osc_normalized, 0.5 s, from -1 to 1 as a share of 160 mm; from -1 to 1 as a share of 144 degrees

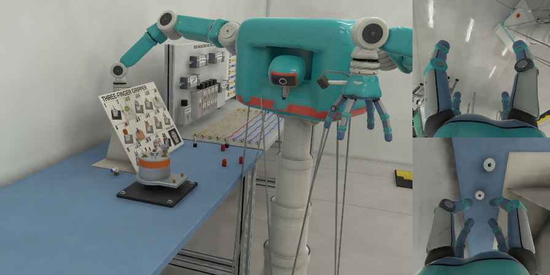R 212 -754 106, -1 1 -100, 35 94 1, 44, tips 0 -29 123, 28 0 123, 0 29 123, -29 0 123. L 337 367 305, 0 0 -100, 0 -100 0, 126, tips 0 73 123, 73 0 123, 0 -73 123, -73 0 123. Base. Camera 1255 791 536, -69 -68 -26, -71 71 3

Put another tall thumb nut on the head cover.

[-0.005, -0.017, -0.378, 0.000, -0.003, 0.000, 0.31, 0.000, 0.000, 0.000, 0.000, 0.000, 0.000, 0.000, 0.000, 0.000, 0.000, 0.000, 0.000, 0.000, 0.000, 0.000, 0.000, 0.000, 0.000, -1.00, 0.000, 0.000, 0.000, 0.000, 0.000, 0.000, 0.000, 0.000, 0.000, 0.000, 0.000, 0.000, 0.000, 0.000, 0.000]
